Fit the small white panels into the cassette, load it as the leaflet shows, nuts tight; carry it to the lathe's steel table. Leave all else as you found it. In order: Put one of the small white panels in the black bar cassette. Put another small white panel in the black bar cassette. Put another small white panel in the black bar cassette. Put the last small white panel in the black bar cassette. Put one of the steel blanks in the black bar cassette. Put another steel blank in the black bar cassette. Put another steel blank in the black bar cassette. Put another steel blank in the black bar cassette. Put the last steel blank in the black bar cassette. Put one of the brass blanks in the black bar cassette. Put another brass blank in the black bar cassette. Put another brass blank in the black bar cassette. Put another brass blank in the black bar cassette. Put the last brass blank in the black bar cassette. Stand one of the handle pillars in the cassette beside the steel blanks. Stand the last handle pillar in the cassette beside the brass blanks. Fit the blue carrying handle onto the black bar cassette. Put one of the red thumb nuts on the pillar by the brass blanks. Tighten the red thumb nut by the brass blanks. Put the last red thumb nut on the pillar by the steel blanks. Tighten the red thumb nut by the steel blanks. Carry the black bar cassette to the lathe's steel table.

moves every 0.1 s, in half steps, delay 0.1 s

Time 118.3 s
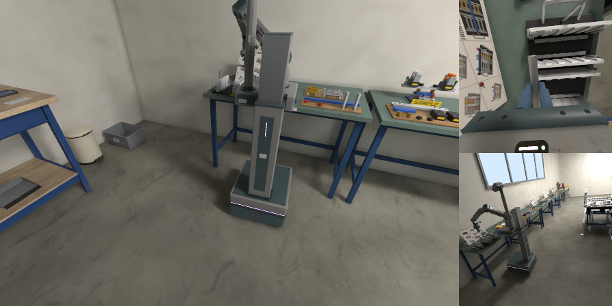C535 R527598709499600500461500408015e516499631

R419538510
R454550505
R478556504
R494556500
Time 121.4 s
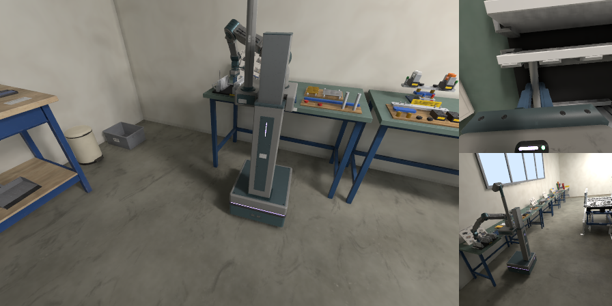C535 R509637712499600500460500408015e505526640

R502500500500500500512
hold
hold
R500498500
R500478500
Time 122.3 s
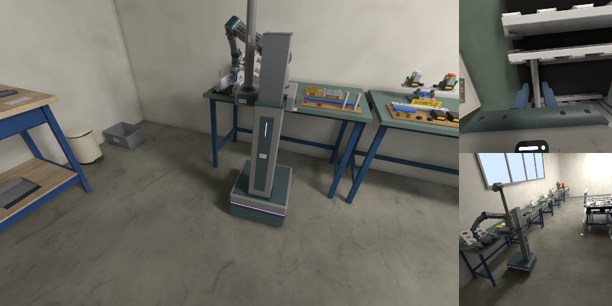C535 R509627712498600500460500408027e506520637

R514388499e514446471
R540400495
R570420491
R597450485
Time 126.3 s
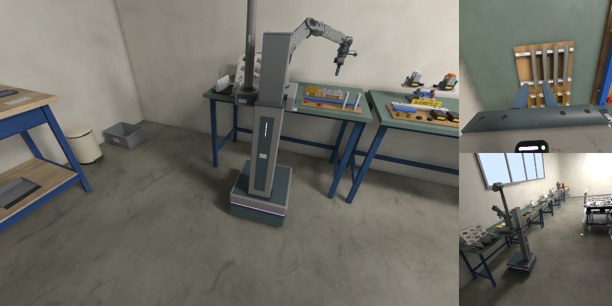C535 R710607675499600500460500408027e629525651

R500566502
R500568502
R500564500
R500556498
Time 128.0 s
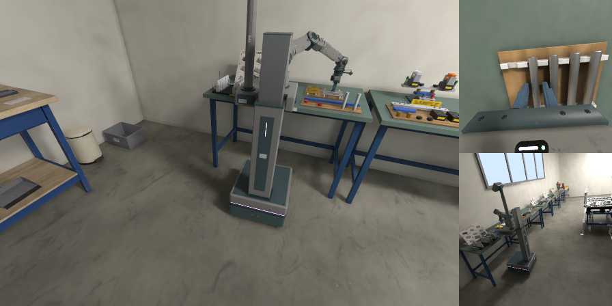C535 R711639675499600500461500408027e635543652

hold
hold
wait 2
R500500500500500500473
hold
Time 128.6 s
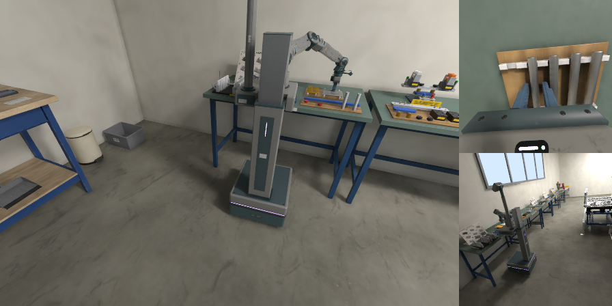C535 R711639674499600500461500408027e635543652

hold
hold
hold
hold
R500472498
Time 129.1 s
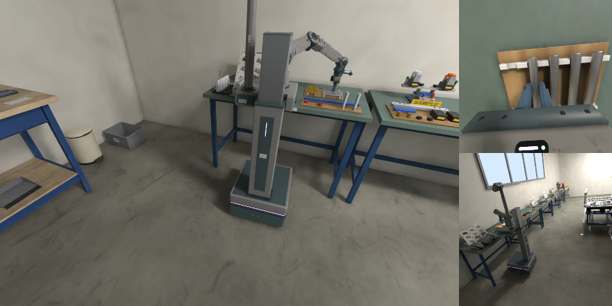C535 R711639675499600501461500408015e635543652

R502440498
R502406498
R498392498
R490382501
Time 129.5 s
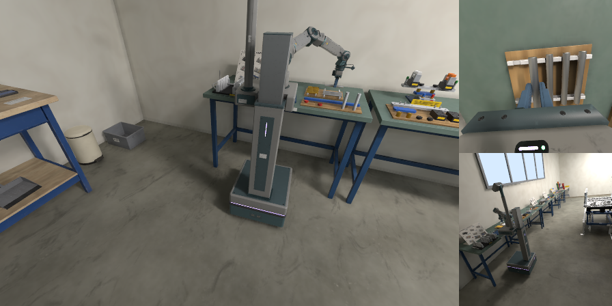C535 R711626674499600501461500408015e634536652

R474382502e462428501
R446394504
R418414508
R391448514
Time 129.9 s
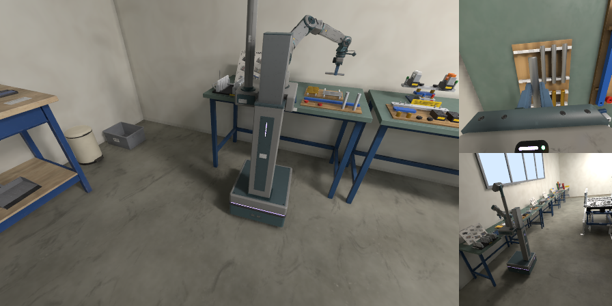C535 R704603675499600501461501408015e625520652

R371476520
R363496520e389444514
R363502518e390452510
R367502516
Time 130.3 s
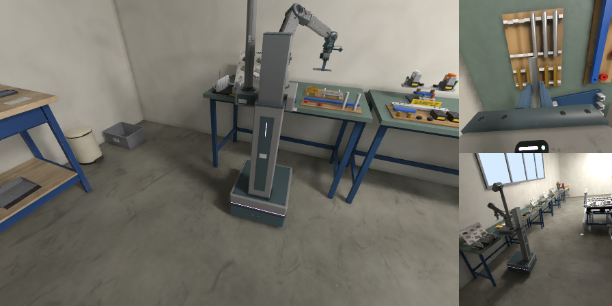C535 R677598679499600501461500408015e604505654

R371498518
R369500518
R363502518
R361502516e402470477
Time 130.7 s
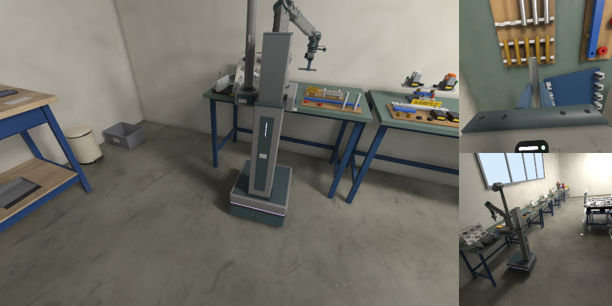C535 R650598683499600501461500408015e583496653

R363498512e404474473
R365496512
R363494514
R365494516
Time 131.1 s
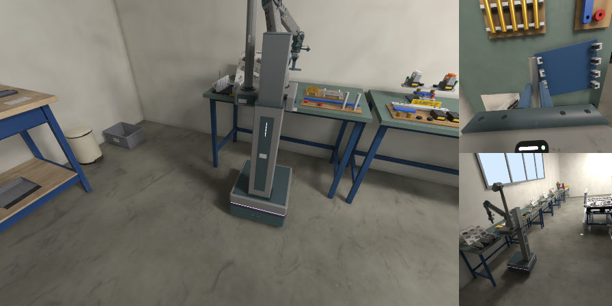C535 R620598686499600501461500408015e563489647

R367496516
R367498516500502502500e423496462
R365498518
R363498518
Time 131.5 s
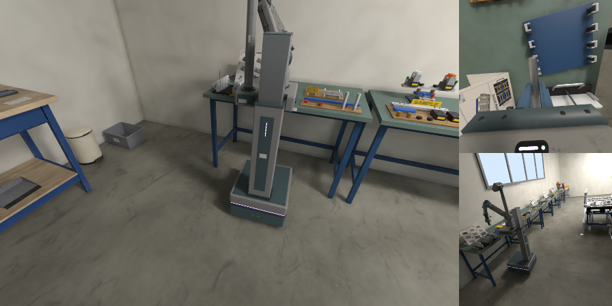C535 R592598689499600501460500408015e546486639

R363496516
R367496518500500500500
R369496522
R368500526e436524475
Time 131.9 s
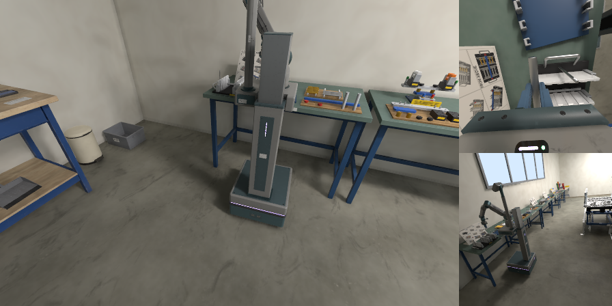C535 R563597694499600501460500408015e532487630

R365502524
R365502520
R367500516
R369498516
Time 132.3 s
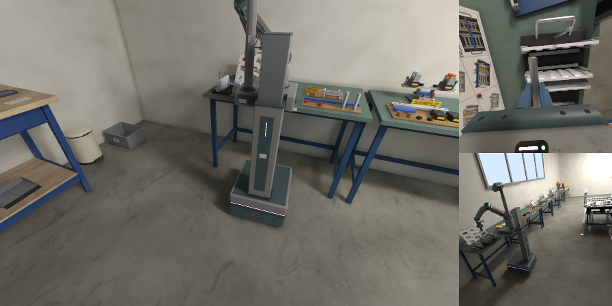C535 R535598699500600500460500408015e519493625

R375500515e451538486
R395518512
R422540508
R454554507
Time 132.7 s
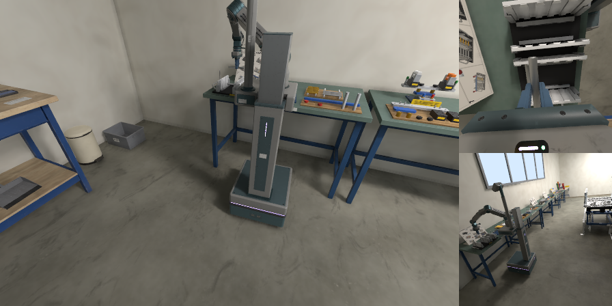C535 R510600701500600500460500408015e509500622

R480560505
R494560502
R500552500
R502530500
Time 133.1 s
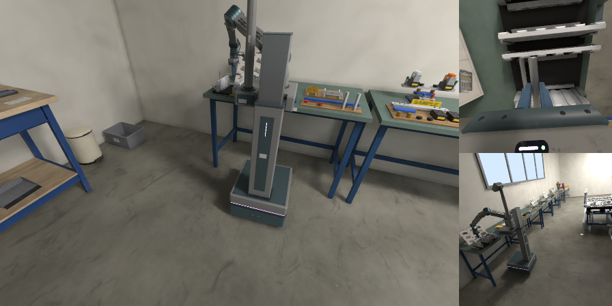C535 R506613702499600500460500408015e505508626

R502510500
hold
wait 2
R500506500
R498514498
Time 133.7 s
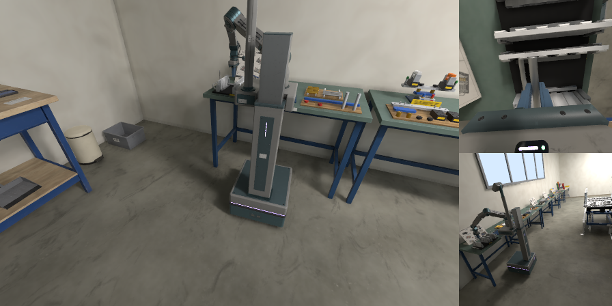C535 R506616703499600500460500408015e504510627

R498516498
R498514500
R500516500
R500520500
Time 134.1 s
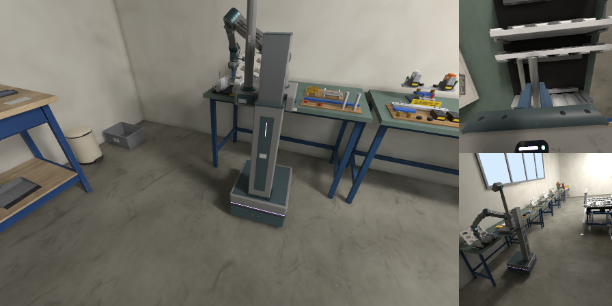C535 R506619702499600500460500408015e504512628

R500532500
R500544502e491532515
R500550502
R498550502
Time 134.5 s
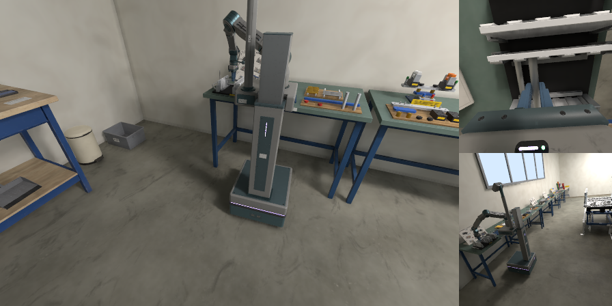C535 R506626703499600500460500408015e503516630

R500546500
R502538500
R502522498
hold
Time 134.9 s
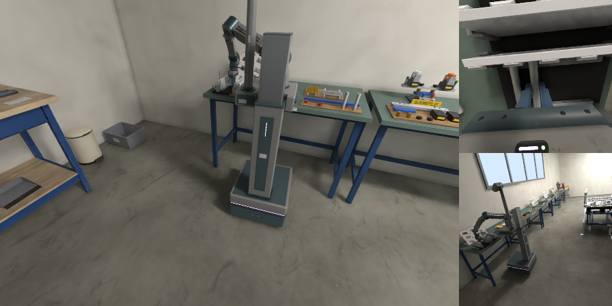C535 R505636703499600500460500408015e501522633

hold
R500498500
hold
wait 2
R500500500500500500515
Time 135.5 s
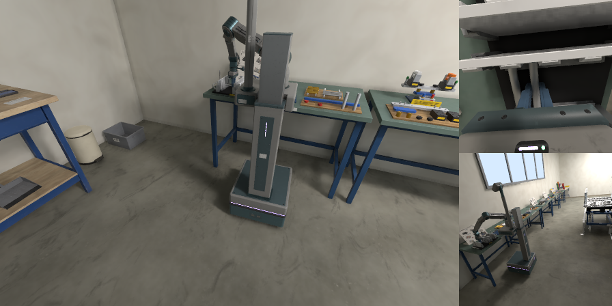C535 R505637703499600500460500408015e501522634

R500500500500500500512
hold
hold
R502490500
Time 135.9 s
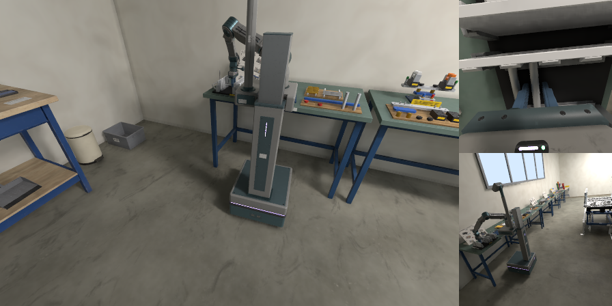C535 R505637703499600500460500408027e501522634

R500468498
R500438498
R498408496
R498392496
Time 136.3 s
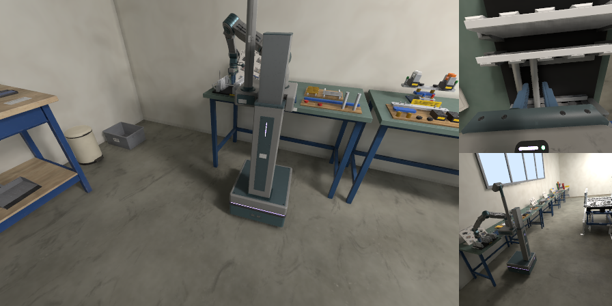C535 R505628702499600501460500408027e502518632

R504386494e515442463
R524394494
R556410492
R589434487
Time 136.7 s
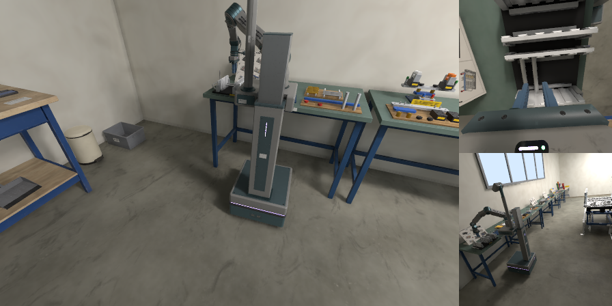C535 R508605701499600501460500408027e506505624

R615464481
R627486477e545460507
R631496478
R629498478
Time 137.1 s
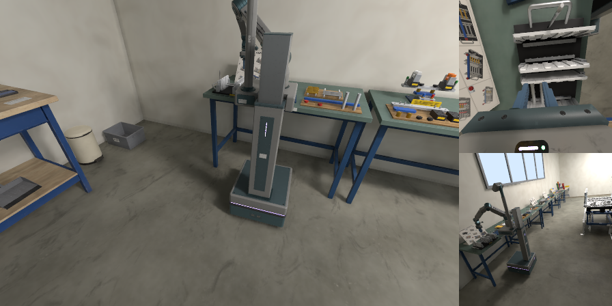C535 R532598697499600501460500408027e516494623

R631498478
R631498478
R631498480e554484528
R631500478e554488530
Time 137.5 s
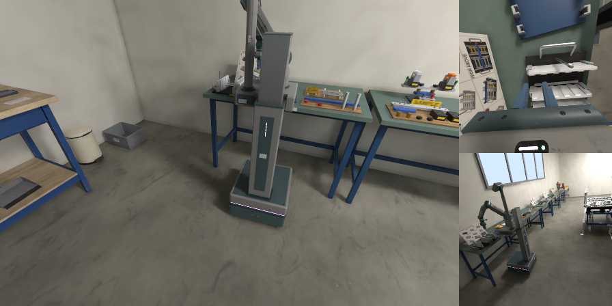C535 R560598692499600501460500408027e528487627

R631500478e558490532
R631500478e563492533
R629498478e565496533
R629498478e567500535
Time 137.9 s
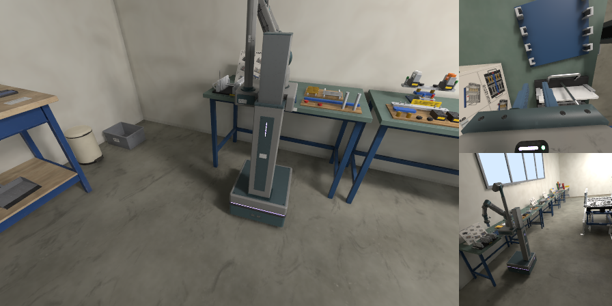C535 R587598688499600500460500408027e541485634

R629500478500498500500e569504537
R628504474
R630508472
R612506474
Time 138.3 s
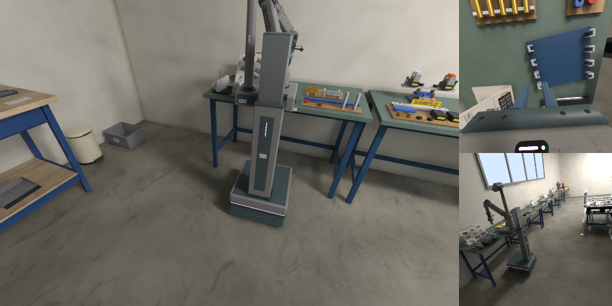C535 R614598682498600500461500408027e556486641

R563502483
R518500495
hold
hold
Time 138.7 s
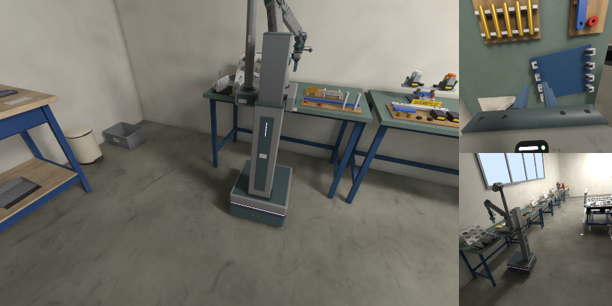C535 R626599679498600500461500408027e566487645

hold
R556498494
R611496488
R641498484e587534534
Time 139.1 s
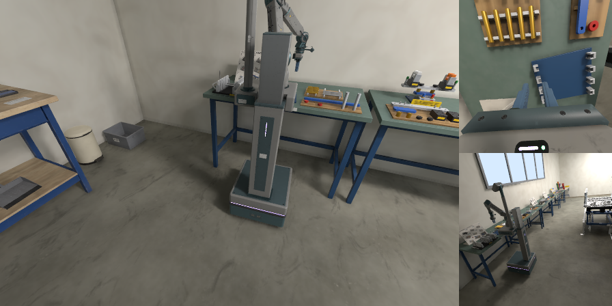C535 R633599679499600500461500408027e568488646

R637500482
R627498479
R624496475
R626496475
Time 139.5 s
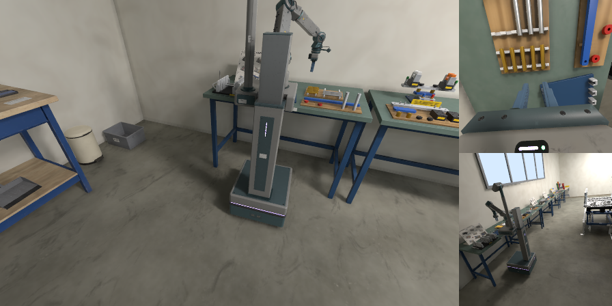C535 R661598674498600500461499408027e587495652

R629498478
R631500480e596552501
R629502480e596558497
R613516484
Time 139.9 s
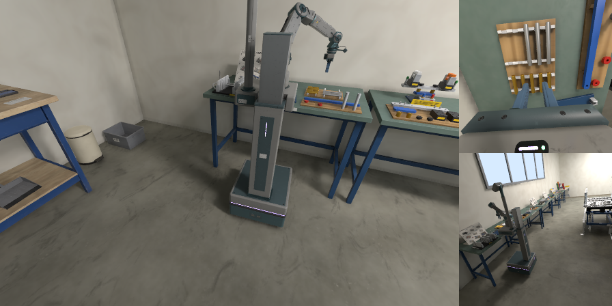C535 R689598669498600500461499408027e608504652

R591532485
R561548489
R537558491
R518564495
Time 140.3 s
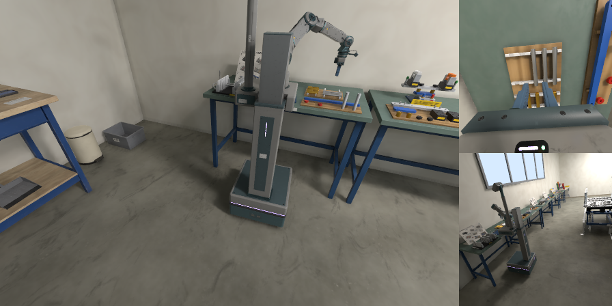C535 R706606666498600500461499408027e625516650

R508566499
R502570500
R498570500
R498562500
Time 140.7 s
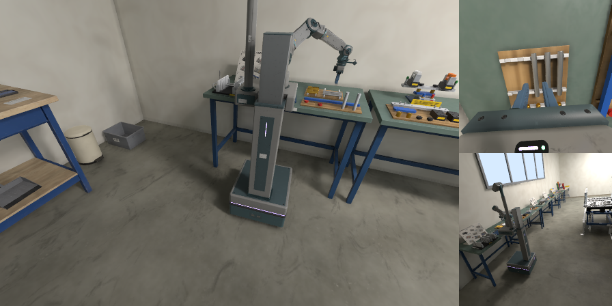C535 R707620666498600500461500408027e630524651

R498550500e503532510
R498528500e499520508
hold
hold
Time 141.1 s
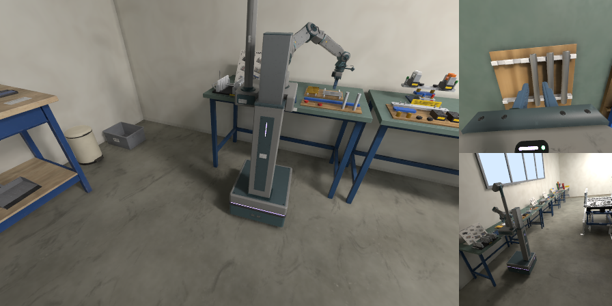C535 R707629666499600500461500408027e631530652

hold
hold
R498514500
R498530500
